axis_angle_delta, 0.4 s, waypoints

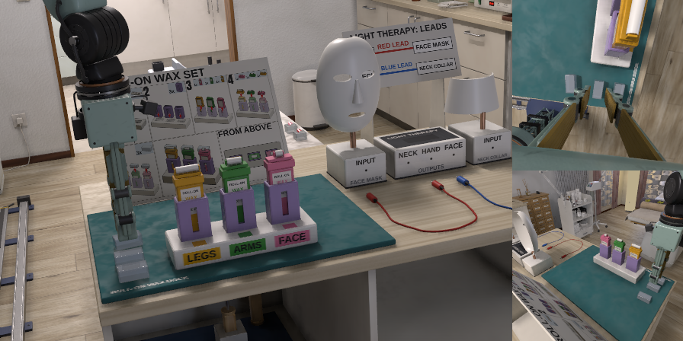R 504 -455 94, 1 1 -100, 0 -100 -1, 37. Camera 445 -1718 609, 22 92 -33, 96 -27 -8

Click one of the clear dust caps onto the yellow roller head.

position: -0.3 -0.1 -5.1; rotation: -0.90 0.41 -0.14 0.3
